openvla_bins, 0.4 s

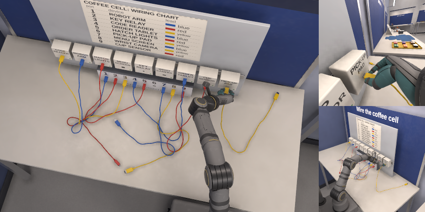R 287 -67 1710, 17 -47 87, 97 24 -6, 3, tips 12 29 104, 13 52 105, 6 37 53. Base. Camera 1755, 0 -37 -93

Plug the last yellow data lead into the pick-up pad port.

127 128 128 128 128 128 0 128 125 129 127 131 130 128 128 128 128 128 128
